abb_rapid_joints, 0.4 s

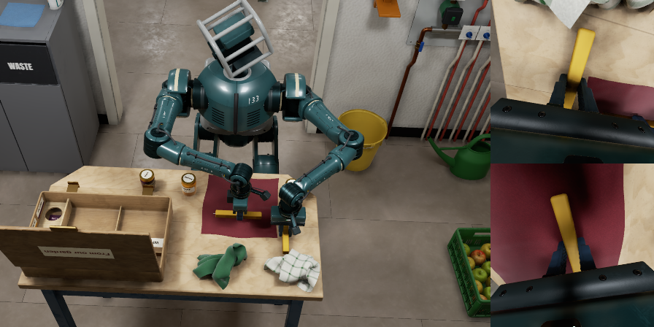R joints 101 8 -97 81 101 -86 -17, 464 28 18, 0 0 -100, 100 -1 0, 20. L joints 98 35 -96 82 97 -89 47, 533 184 15, 0 0 -100, 0 -100 0, 20. Torso joints 255. Base. Camera 1601 23 1586, -66 1 -75, -2 100 3
T_ROB_R: MoveAbsJ [100.6,7.8,-97.5,81.5,101.3,-85.7,-16.9], vmax, fine, tool0;
T_ROB_R: g_MoveTo 20.3;
T_ROB_L: MoveAbsJ [98.0,34.9,-96.2,82.3,96.6,-89.1,46.9], vmax, fine, tool0;
T_ROB_L: g_MoveTo 20.3;
Set_torso [254.9];
Set_base [0.0,0.0,0.0];

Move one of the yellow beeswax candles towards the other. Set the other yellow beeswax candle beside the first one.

T_ROB_R: MoveAbsJ [100.6,7.4,-97.5,81.0,101.4,-86.1,-17.1], vmax, fine, tool0;
T_ROB_R: g_MoveTo 35.3;
T_ROB_L: g_MoveTo 15.8;
Set_base [-0.2,0.0,0.0];
